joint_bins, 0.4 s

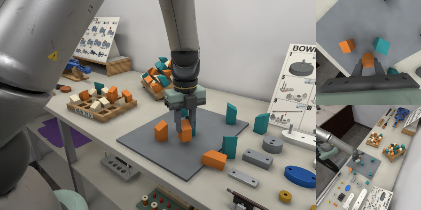R joints 89 34 33 113 -28 41 -33, 256 -416 70, 0 -1 -100, -9 -100 1, 31. Torso joints 544. Base. Camera -256 -128 406, 85 -34 -41, -38 -92 -4

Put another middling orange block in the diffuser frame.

123 106 149 120 147 158 113 67 128 128 128 128
